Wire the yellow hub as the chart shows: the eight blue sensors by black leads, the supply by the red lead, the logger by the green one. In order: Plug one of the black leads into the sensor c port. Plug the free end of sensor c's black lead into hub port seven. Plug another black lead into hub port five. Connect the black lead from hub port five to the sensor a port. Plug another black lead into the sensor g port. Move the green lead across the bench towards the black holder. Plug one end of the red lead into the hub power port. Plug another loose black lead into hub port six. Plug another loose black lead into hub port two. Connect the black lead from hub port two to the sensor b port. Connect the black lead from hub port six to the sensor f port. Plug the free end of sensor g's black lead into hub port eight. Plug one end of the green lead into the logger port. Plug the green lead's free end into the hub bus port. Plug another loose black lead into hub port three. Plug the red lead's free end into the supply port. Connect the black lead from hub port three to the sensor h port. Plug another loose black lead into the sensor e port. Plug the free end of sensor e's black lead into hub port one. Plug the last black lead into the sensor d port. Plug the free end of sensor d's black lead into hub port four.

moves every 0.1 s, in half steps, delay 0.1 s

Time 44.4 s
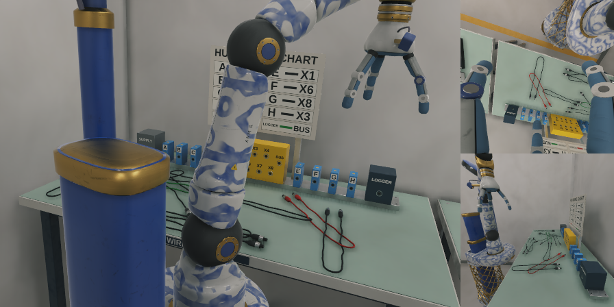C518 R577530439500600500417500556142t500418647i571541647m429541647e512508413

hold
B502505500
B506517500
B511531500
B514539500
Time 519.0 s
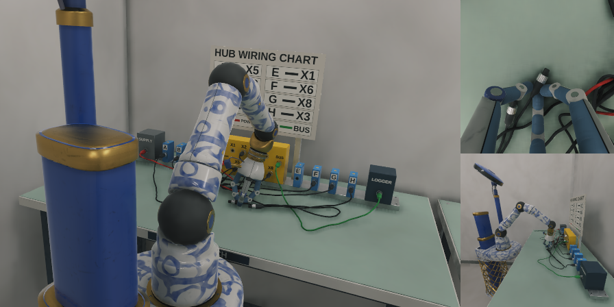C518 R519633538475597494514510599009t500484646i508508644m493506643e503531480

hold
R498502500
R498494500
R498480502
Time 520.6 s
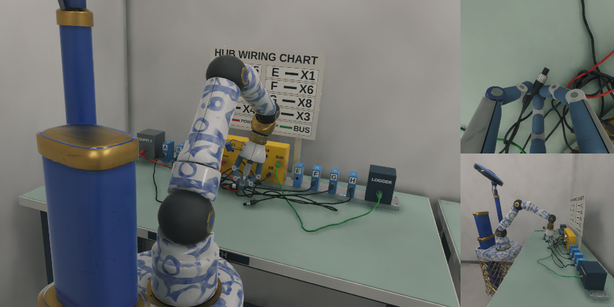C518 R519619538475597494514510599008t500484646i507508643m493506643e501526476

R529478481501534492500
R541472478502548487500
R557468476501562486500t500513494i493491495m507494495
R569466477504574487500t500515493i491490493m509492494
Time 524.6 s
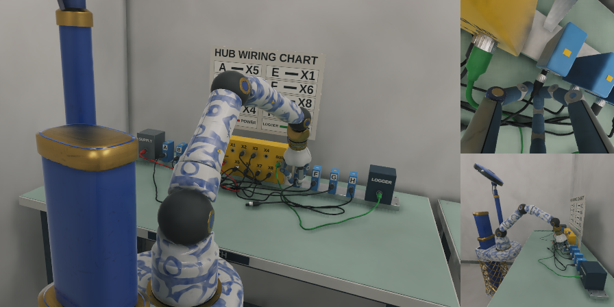C518 R567620559513594532592500462006t500485646i505509643m494506643e504536485

R506498511
R507498515
R509498517
R509498517
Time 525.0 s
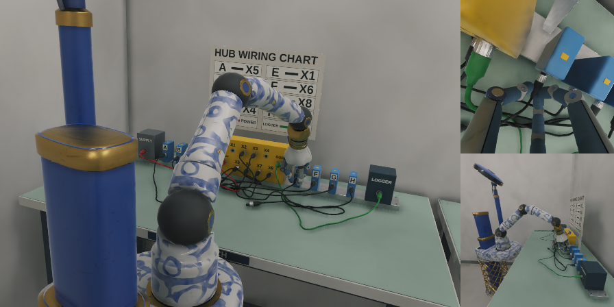C518 R567620560513594531592500462006t500485646i504508643m494506643e504537486

R509498515
R508498513
hold
R506498511
R503500506
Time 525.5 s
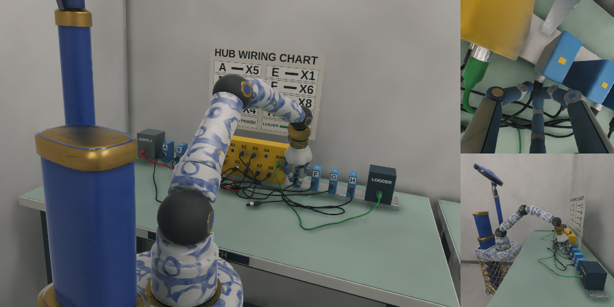C518 R567620561512594531592500462006t500485646i504508643m493506643e505539487

R500500502
R500500498
R499498496
R499498496
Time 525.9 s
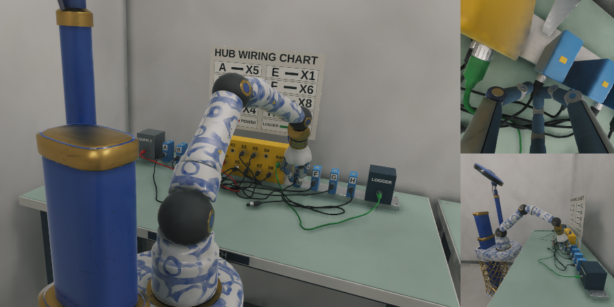C518 R567620560513594532592500462006t500485646i504508643m494506643e505537486

hold
hold
R502498500t500523487i482485484m518487485
Rt500512493i493492493m507493494
Rt500498499i508501501m493502502
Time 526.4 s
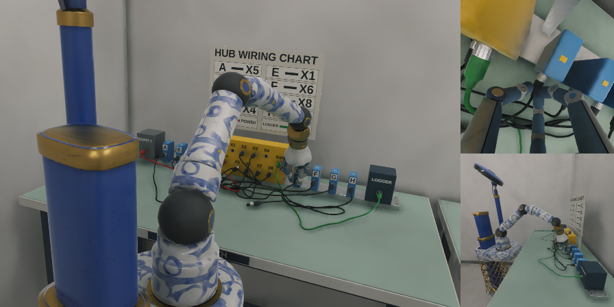C518 R567620560513594532592500462006t500485646i505509643m494506643e504537486

R500496498t500494500i513504503m487505504
R499492494t500494500m486505504
R497486492t500495500i510502503m488504503
R494470491t500498500i505500501m496502501
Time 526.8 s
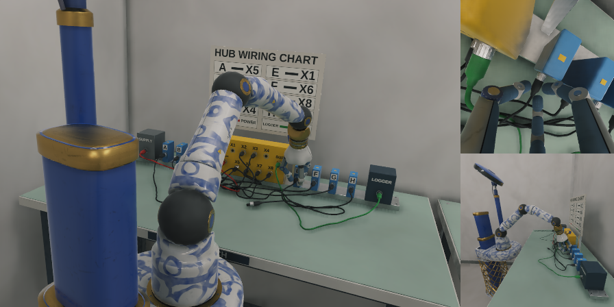C518 R567619559513594532592500461025t500479646i516512646m482510646e504536485

R494454487498494498500
R491442483489464494500m502500500
R487438484480432489500t500501500
R485440482476414490500e515496491
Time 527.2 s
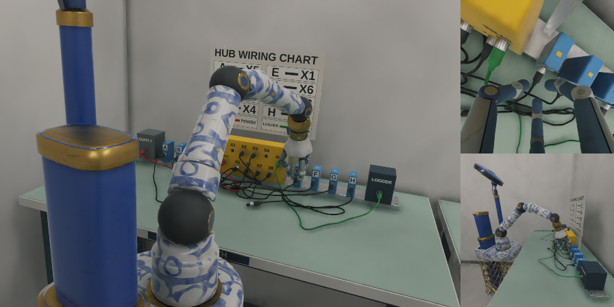C518 R565609556511595529597496478029t500477646i519511646m480511647e504532481

R478444480476408492500e515500495
R471450477479406494500
R463456476481406497500
R457466473482406501500
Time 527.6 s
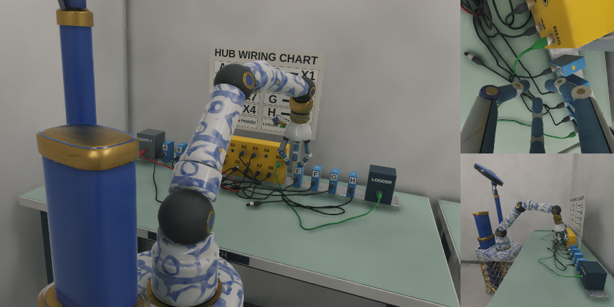C518 R561599552503598519593490535028t500478646i519511646m481511647e506531479

R448478473484404503500
R446492473487404504500
R442502474489404508500
R447516477492406512500
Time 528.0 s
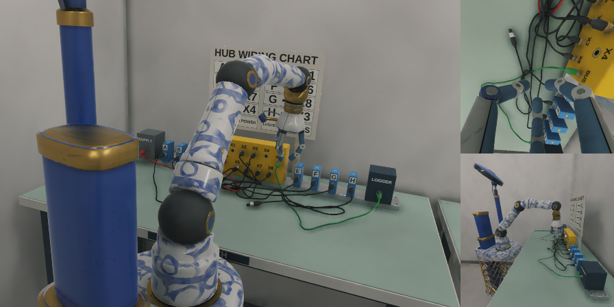C518 R549595546493600505542498591028t500478646i519511646m481511647e507529476

R451528478493406516500
R460542483495406517500
R469552487497410519500
R482554491499428518500
